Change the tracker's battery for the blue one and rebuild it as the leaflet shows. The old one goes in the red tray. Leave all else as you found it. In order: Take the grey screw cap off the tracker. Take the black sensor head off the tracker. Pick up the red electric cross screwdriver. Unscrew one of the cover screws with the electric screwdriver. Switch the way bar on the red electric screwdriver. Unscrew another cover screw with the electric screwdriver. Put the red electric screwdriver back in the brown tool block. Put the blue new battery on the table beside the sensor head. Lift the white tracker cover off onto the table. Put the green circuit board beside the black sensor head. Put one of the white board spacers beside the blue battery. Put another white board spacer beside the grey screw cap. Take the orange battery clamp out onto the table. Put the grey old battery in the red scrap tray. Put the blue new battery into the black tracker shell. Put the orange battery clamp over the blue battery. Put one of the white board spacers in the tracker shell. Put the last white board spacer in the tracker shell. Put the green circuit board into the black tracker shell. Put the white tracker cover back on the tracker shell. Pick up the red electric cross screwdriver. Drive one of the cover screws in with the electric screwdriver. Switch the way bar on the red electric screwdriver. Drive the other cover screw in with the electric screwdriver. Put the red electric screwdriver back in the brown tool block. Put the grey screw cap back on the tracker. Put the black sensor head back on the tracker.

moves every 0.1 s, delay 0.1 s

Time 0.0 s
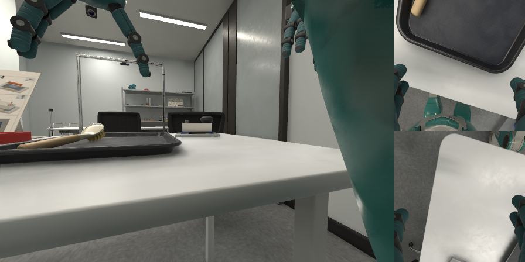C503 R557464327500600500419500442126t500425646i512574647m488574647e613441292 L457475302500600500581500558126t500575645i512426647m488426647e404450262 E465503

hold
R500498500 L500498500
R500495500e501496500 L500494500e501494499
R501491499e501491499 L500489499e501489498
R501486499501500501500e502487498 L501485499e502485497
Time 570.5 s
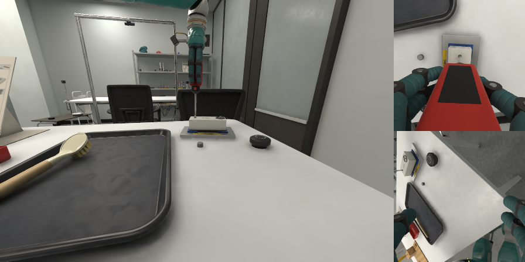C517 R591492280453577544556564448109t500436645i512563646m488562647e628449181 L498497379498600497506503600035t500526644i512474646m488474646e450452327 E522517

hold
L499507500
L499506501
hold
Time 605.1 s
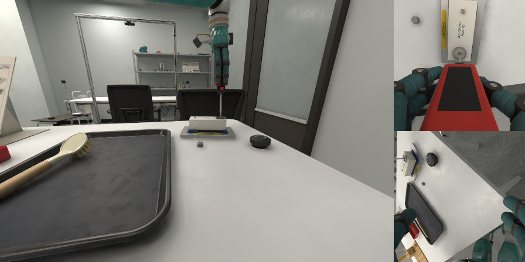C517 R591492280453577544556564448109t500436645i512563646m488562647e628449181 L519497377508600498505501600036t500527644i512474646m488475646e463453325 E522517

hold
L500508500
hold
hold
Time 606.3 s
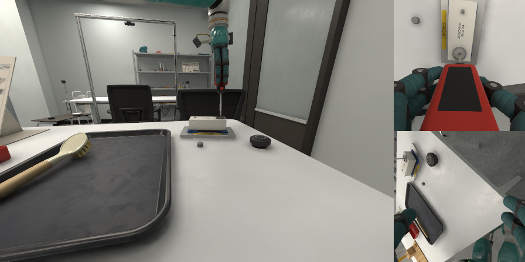C517 R591492280453577544556564448109t500436645i512563646m488562647e628449181 L519497377509600498506501600036t500527644i512474646m488475646e463453325 E522517

hold
L501507501498501501500
L501507501
hold
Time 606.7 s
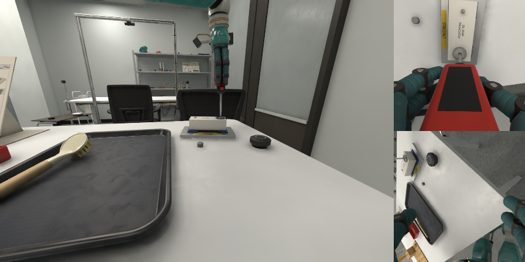C517 R591492280453577544556564448109t500436645i512563646m488562647e628449181 L519497377508600498506502600036t500527644i512474646m488475646e464453325 E522517

hold
hold
hold
hold
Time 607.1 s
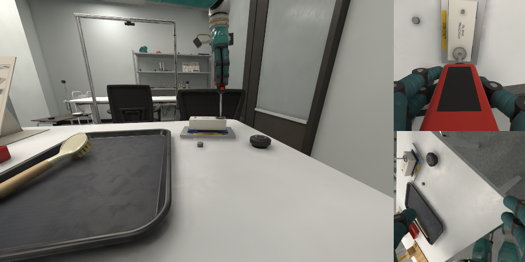C517 R591492280453577544556564448109t500436645i512563646m488562647e628449181 L519497377508600498506502600036t500527644i512474646m488475646e464453325 E522517

L500507500
hold
hold
hold
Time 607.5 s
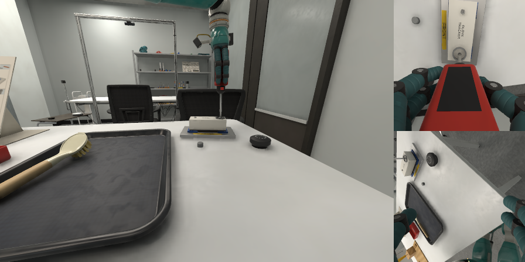C517 R591492280453577544556564448109t500436645i512563646m488562647e628449181 L519497377508600498506502600036t500527644i512474646m488475646e464453325 E522517

L501508500
L500507500499500500500
hold
hold
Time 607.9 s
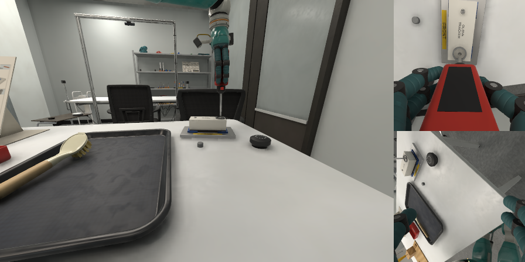C517 R591492280453577544556564448109t500436645i512563646m488562647e628449181 L519497377508600498505502600036t500527644i512474646m488475646e464453325 E522517

hold
hold
L501506499
L501507500
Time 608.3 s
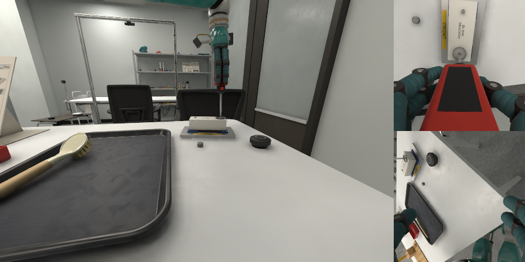C517 R591492280453577544556564448109t500436645i512563646m488562647e628449181 L519497377508600498505502600036t500527644i512474646m488475646e464453325 E522517

hold
L501505500
hold
hold
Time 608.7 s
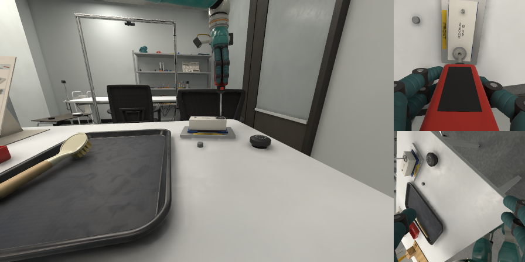C517 R591492280453577544556564448109t500436645i512563646m488562647e628449181 L519497377508600498505502600036t500527644i512474646m488475646e465453325 E522517

hold
hold
hold
L500506500
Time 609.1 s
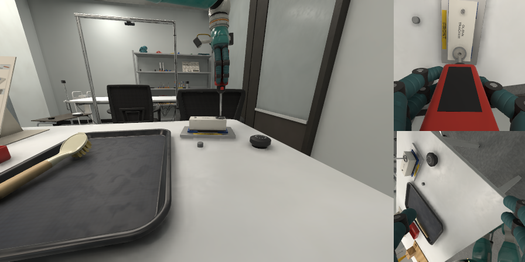C517 R591492280453577544556564448109t500436645i512563646m488562647e628449181 L519497377508600498505502600036t500527644i512474646m488475646e465453325 E522517

hold
hold
hold
hold
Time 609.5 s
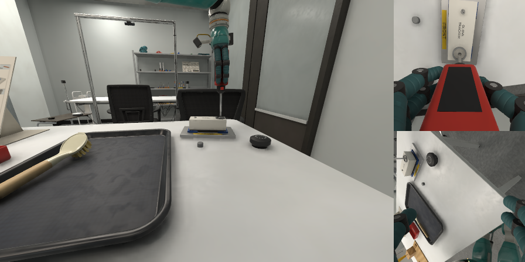C517 R591492280453577544556564448109t500436645i512563646m488562647e628449181 L519497377508600498505502600036t500527644i512474646m488475646e464453325 E522517

L501506500
L501505500
hold
hold
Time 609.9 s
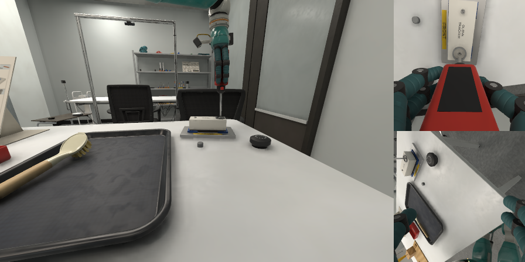C517 R591492280453577544556564448109t500436645i512563646m488562647e628449181 L519497377508600498505502600036t500527644i512474646m488475646e465453325 E522517

L501504500
L500504500
hold
hold
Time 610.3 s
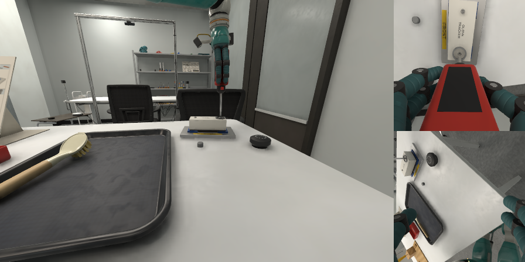C517 R591492280453577544556564448109t500436645i512563646m488562647e628449181 L519497377508600498505502600036t500527644i512474646m488475646e465453325 E522517

L501505501
L501505500
hold
L500505500
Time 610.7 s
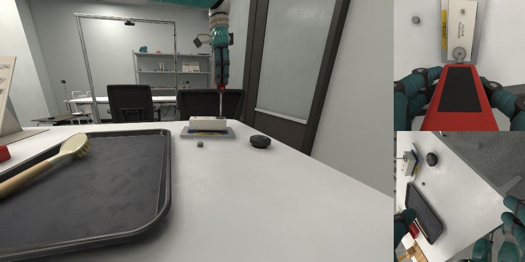C517 R591492280453577544556564448109t500436645i512563646m488562647e628449181 L520497377508600498505502600036t500527644i512474646m488475646e465453325 E522517

hold
hold
hold
hold
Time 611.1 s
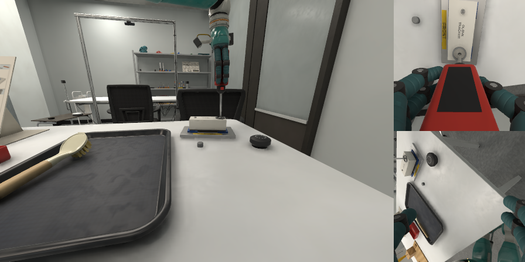C517 R591492280453577544556564448109t500436645i512563646m488562647e628449181 L519497377508600498505502600036t500527644i512474646m488475646e465453325 E522517

hold
L500499501500500500500
hold
hold
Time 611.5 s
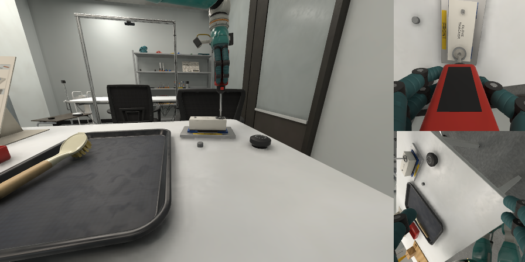C517 R591493280453577544556564448109t500436645i512563646m488562647e628449181 L519497377508600498505502600036t500527644i512474646m488475646e465453325 E522517

L500500500
hold
L500499500
hold
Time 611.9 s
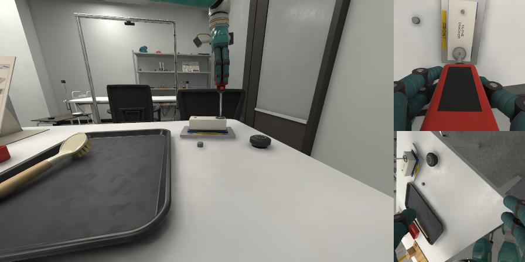C517 R591492280453577544556564448109t500436645i512563646m488562647e628449180 L519497377508600498505502600036t500527644i512474646m488475646e465453325 E522517

hold
hold
L500498501
hold
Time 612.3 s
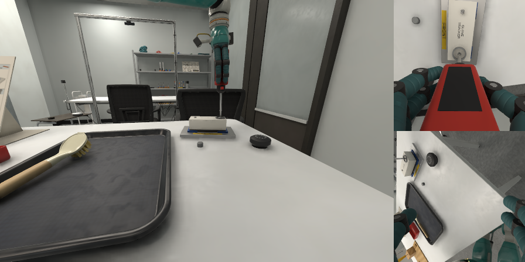C517 R591492280453577544556564448109t500436645i512563646m488562647e628449180 L519497377508600498506502600036t500527644i512474646m488475646e465453325 E522517

L500498500
hold
hold
hold
L500498500
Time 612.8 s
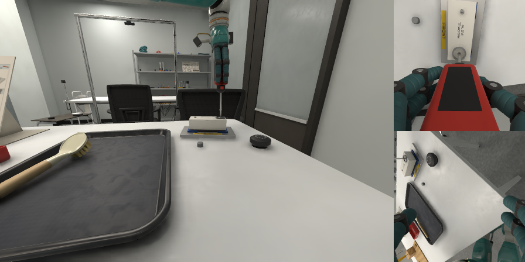C517 R591492280453577544556564448109t500436645i512563646m488562647e628449180 L519497377508600498506502600036t500527644i512474646m488475646e465453325 E522517

L500497499
L500496499
L500496500
L500495500
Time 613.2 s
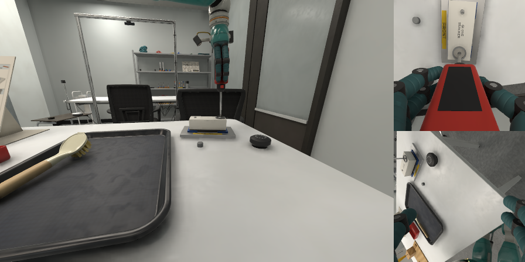C517 R591492280453577544556564448109t500436645i512563646m488562647e628449180 L519496377508600498505502600036t500527644i512474646m488475646e465452324 E522517

L500495499
L499494499
L499495500
L499496500
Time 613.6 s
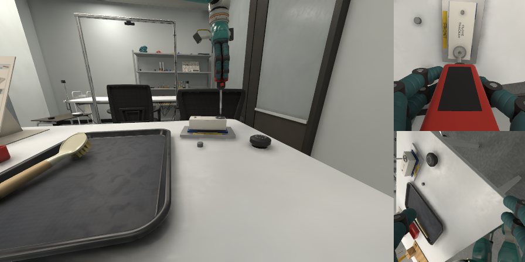C517 R591492280453577544556564448109t500436645i512563646m488562647e628449180 L519494377508600498505502600036t500527644i512474646m488475646e465451324 E522517

hold
hold
hold
L497495498
L493489495
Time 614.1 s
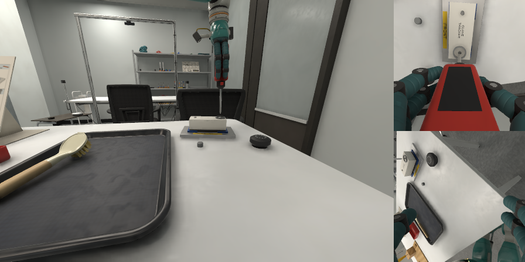C517 R591493280453577544556564448109t500436645i512563646m488562647e628449180 L519493377508600498506502600036t500527644i512474646m488475646e465451324 E522517

L487482492
L482478488
L475480484
L470483481
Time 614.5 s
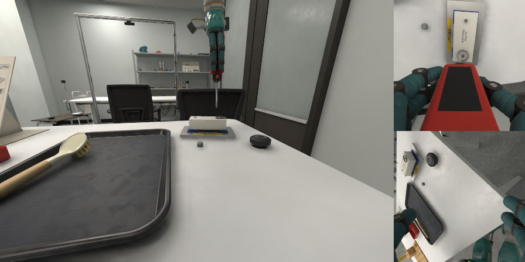C517 R591492280453577544556564448109t500436645i512563646m488562647e628449180 L513486373508600498506502600036t500527644i512474646m488475646e452447325 E522517

L467489478500500501500
L465494476
L464498476500500501500
L463498477
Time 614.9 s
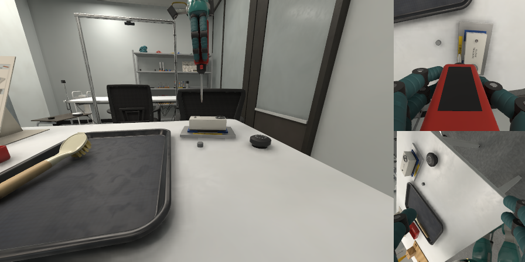C517 R591493280453577544556564448109t500436645i512563646m488562647e628449180 L498482363507600499505501600036t500527644i512474646m488475646e432446324 E522517

L463498477500499501500
L463497476
L463497476499500501500
L464498476499500501500
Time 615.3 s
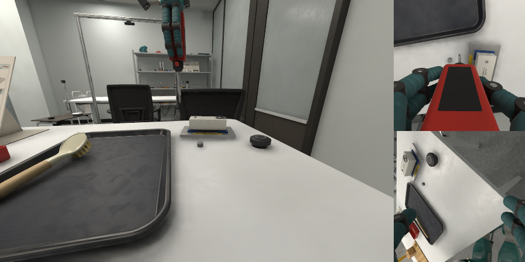C517 R591492280453577544556564448109t500436645i512563646m488562647e628449180 L482481353506600500505500600036t500527644i512474646m488475646e414446319 E522517

L464498475500500501500
L465498476
L464499476
L463499476
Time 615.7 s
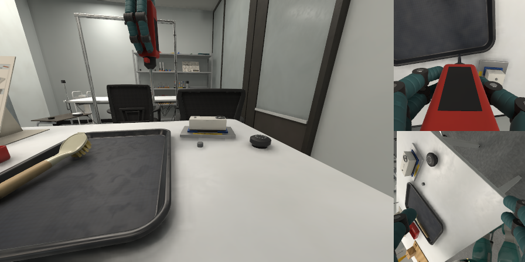C517 R591492280453577544556564448109t500436645i512563646m488562647e628449180 L466481342505600500505499600036t500527644i512474646m488475646e398446309 E522517

L463499476
L463499476
L463499476
L463499477
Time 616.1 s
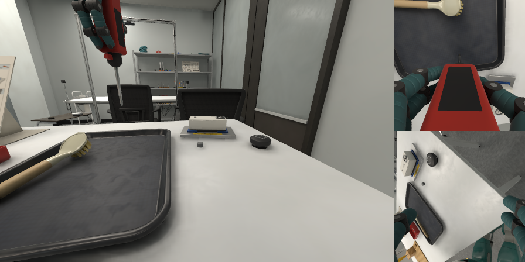C517 R591492280453577544556564448109t500436645i512563646m488562647e628449180 L450481332505600500505499600036t500527644i512474646m488475646e383446295 E522517

L462499476
L461499475
L462498476e479504458
L465498478
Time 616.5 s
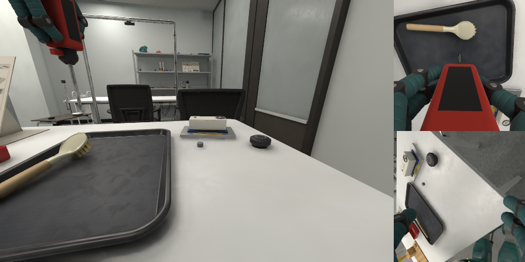C517 R591492280453577544556564448109t500436645i512563646m488562647e628449180 L433481321505600500505500600036t500527644i512474646m488475646e373446275 E522517

L472498482
L478499486
L486499490
L491500494
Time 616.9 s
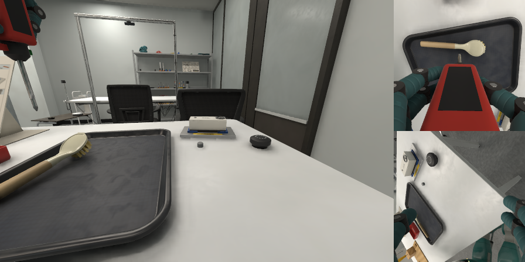C517 R591493280453577544556564448109t500436645i512563646m488562647e628449180 L422481314505600500505500600035t500527644i512474646m488475646e369448264 E522517

L495500497
L498499499
hold
hold
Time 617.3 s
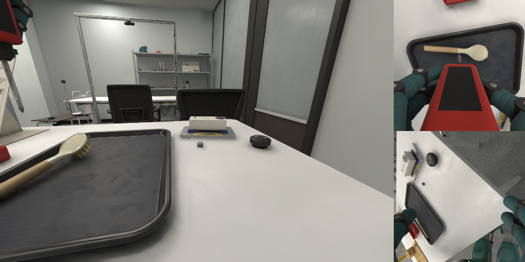C517 R591493280453577544556564448109t500436645i512563646m488562647e628449180 L420481313505600500505500600035t500527644i512474646m488475646e368448262 E522517

hold
B499503503
B497508509
B495513517
B492519523
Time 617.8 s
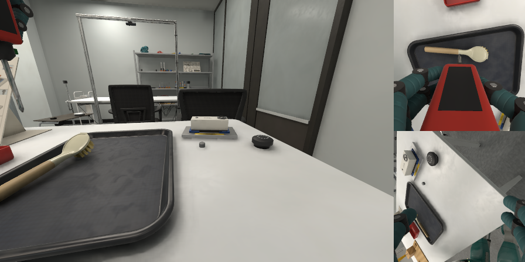C517 R589493281453577543557564448109t500436645i512563646m488562647e626449183 L417481312505600500504500600035t500527644i512474646m488475646e364448260 E522517

B490524528
L500499500 B489528534
B488531538
B486533540
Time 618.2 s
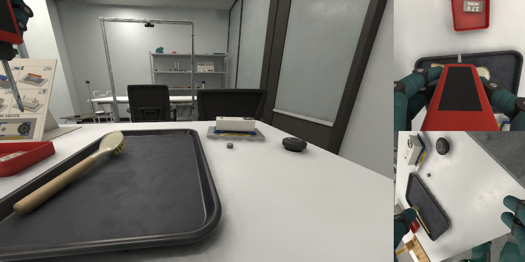C517 R589490288452577542558564449109t500436645i512563646m488562647e627447192 L417479316505600500502500600035t500527644i512474646m488475646e364445262 E522517

B485534542
B485535544
B485535543
B486534541
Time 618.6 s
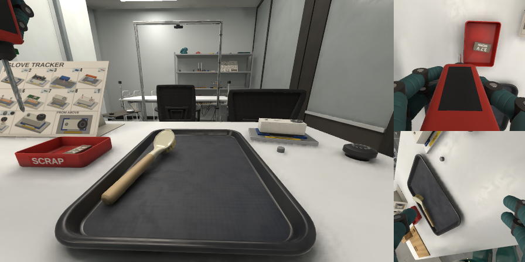C518 R585489286452577542558564450109t500436645i512563646m488562647e624446190 L413478313505600500501500600035t500527644i512474646m488475646e361444258 E522517

B487532539
L500499499 B488529536
B489525532
B491521526
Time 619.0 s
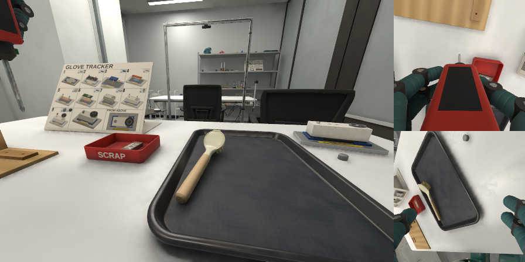C517 R592493287452577542558564449109t500436645i512563646m488562647e631449190 L420481314505600500501500600035t500527644i512474646m488475646e368448260 E522517

B494517520
B496511514
B498506507
hold
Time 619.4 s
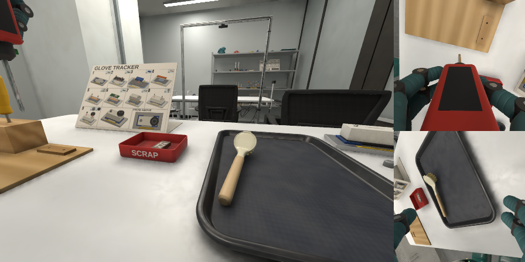C516 R591492287454577544556564447109t500436645i512563646m488562647e628449187 L420481320505600500505500600035t500527644i512474646m488475646e368447270 E522517

hold
hold
hold
hold
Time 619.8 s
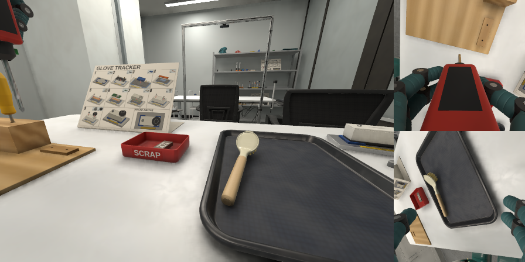C517 R591489282453577544556564447109t500436645i512563646m488562647e628446182 L420478315505600500505500600035t500527644i512474646m488475646e368445264 E522517

E503499
E518492
E538482
E551476
E543480
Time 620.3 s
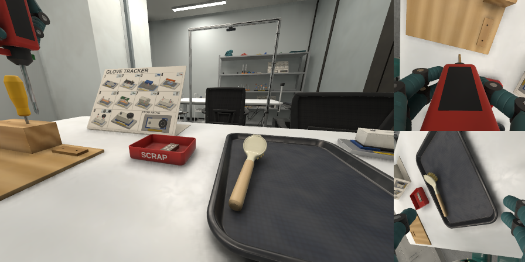C516 R593490278455577546554564445109t500436645i512563646m488562647e626447177 L423478318505600500509500600035t500527644i512474646m488475646e370445269 E528515

hold
hold
hold
hold
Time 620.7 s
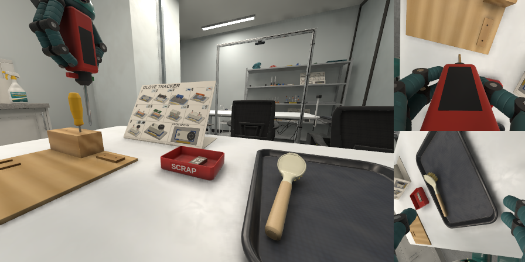C512 R603493261463577552544564437109t500436645i512563646m488562647e619450156 L442482328505600499525500597035t500527644i512474646m488475646e381448289 E534512

hold
hold
L495499501
L488499503500501500500
L479499505500502500500
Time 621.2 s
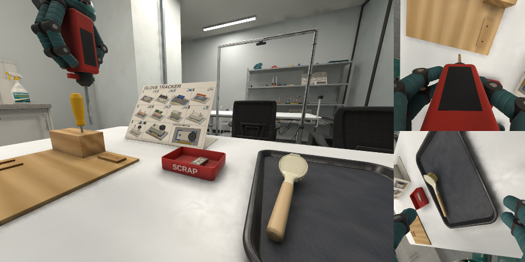C511 R603493261463577553544564437109t500436645i512563646m488562647e618450155 L440482329505600499526500597035t500527644i512474646m488475646e381449288 E534512

L471499508500502500500
L464500510500502500500
L459502511500503500500e492507481
L458501511500503500500
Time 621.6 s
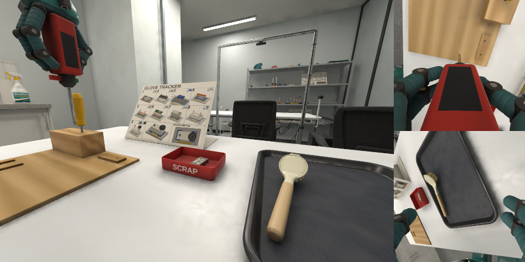C511 R603493261463577553544564437109t500436645i512563646m488562647e618450155 L425483333505600498530500596035t500527644i512474646m488475646e378450280 E534512

L459500510501503500500e497497482
L460499510501503501500
L460498511501503501500
L459500514500503500500
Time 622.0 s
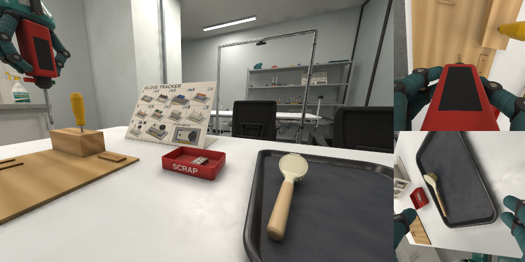C511 R603493260463577553544564437109t500436645i512563646m488562647e618450155 L407482338505600499534500594035t500527644i512474646m488475646e377449274 E534512

L459502516500502500500e502491499
L463501521500502501500
L465500525500503501500
L466501525501503501500
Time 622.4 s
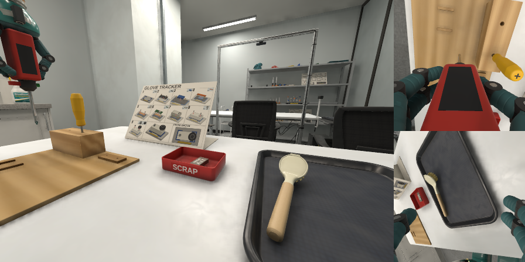C511 R603493261463577553544564437109t500436645i512563646m488562647e618450155 L391484347505600498538500593035t500527644i512474646m488475646e378447277 E534512

L467502526501503501500e508491519
L479502530
L494503534
L506504538
